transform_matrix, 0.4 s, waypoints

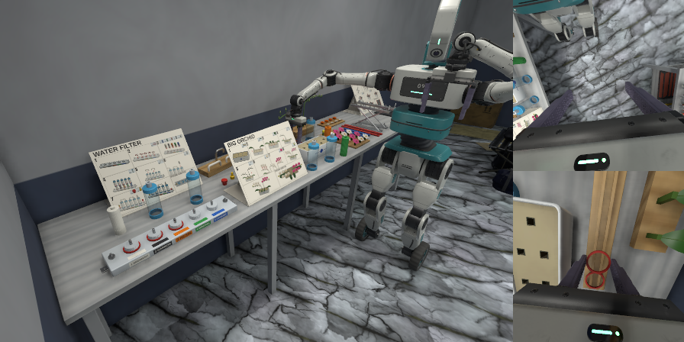R 428 -560 857, 0 0 -100, -1 -100 0, 58. L 406 170 1186, 0 0 -100, 0 100 0, 128. Base. Camera 1660 463 1516, -58 -66 -48, -74 67 -2
right matrix: 1.000 -0.007 0.002 0.428 -0.007 -1.000 0.001 -0.560 0.002 -0.001 -1.000 0.857; gripper: 0.058
left matrix: -1.000 0.000 0.000 0.406 0.000 1.000 0.000 0.170 0.000 0.000 -1.000 1.186; gripper: 0.128
base: 0.000 0.000 0.000

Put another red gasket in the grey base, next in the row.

right matrix: 1.000 -0.007 -0.001 0.428 -0.007 -1.000 0.002 -0.543 -0.001 -0.002 -1.000 0.977; gripper: 0.055
